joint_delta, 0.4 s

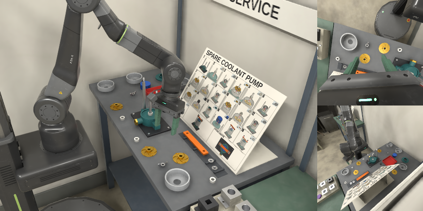R joints 24 29 95 -6 62 -42, 402 -250 168, -14 -4 -99, -36 93 1, 68. Torso joints 466. Base. Camera -43 -1059 873, 38 74 -55, 89 -46 0

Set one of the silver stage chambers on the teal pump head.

R614585470542391298500 B500500500
